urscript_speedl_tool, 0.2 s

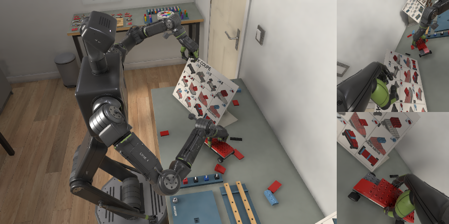R 187 981 835, 0 100 0, 79 0 62, 56, tips 16 11 124, 24 82 125, 6 83 125, -10 43 56, -22 42 51. L 77 736 1199, 0 100 0, -84 0 54, 6, tips 17 -32 107, 18 -62 108, 6 -43 74, -10 -40 66, -21 -39 59. Base. Camera 1061, -3 68 74, 100 5 0

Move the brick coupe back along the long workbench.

speedl(in_tool([0.162, -0.069, 0.006, 0.00, -0.01, 0.36]), a=5) # right
rq_move(144) # right
set_thumb([0.000, 0.000, 0.000]) # right
set_index([0.000, 0.000, 0.000]) # right
set_middle([0.000, 0.000, 0.000]) # right
set_ring([0.000, 0.000, 0.000]) # right
set_little([0.000, 0.000, 0.000]) # right
speedl(in_tool([-0.001, 0.001, 0.000, 0.00, 0.00, 0.00]), a=5) # left
rq_move(240) # left
set_thumb([0.000, 0.000, 0.000]) # left
set_index([0.000, 0.000, 0.000]) # left
set_middle([0.000, 0.000, 0.000]) # left
set_ring([0.000, 0.000, 0.000]) # left
set_little([0.000, 0.000, 0.000]) # left
set_base([0.000, 0.000, 0.00])
